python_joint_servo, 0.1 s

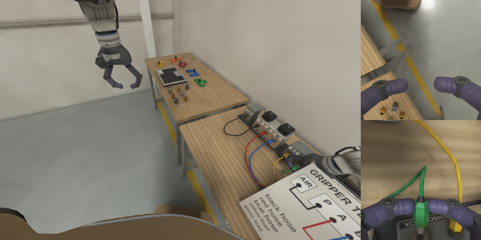R joints 73 75 -93 98 -53 -5 82, 382 -450 902, 26 15 -95, 83 46 30, 10, tips 0 -13 127, 0 13 130. L joints 136 13 -140 70 -73 54 52, 462 272 1201, 0 0 -100, -12 99 0, 28, tips 0 23 130, 0 -22 131. Torso joints 584. Base. Camera 97 10 1454, 67 11 -73, 15 -99 0
right.servo_j([1.267, 1.307, -1.628, 1.718, -0.918, -0.085, 1.424])
right.gripper.move(0.010)
right.move_thumb(0.000, -0.013, 0.127)
right.move_index(0.000, 0.013, 0.130)
left.servo_j([2.382, 0.219, -2.442, 1.226, -1.272, 0.938, 0.915])
left.gripper.move(0.028)
left.move_thumb(0.000, 0.023, 0.130)
left.move_index(0.000, -0.022, 0.131)
torso.move(0.584)
base.move(0.000, 0.000, 0.000)

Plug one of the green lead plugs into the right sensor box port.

right.servo_j([1.261, 1.308, -1.629, 1.717, -0.905, -0.093, 1.420])
right.gripper.move(0.000)
right.move_thumb(0.000, 0.003, 0.116)
right.move_index(0.000, -0.014, 0.110)
left.servo_j([2.382, 0.218, -2.442, 1.226, -1.273, 0.939, 0.914])
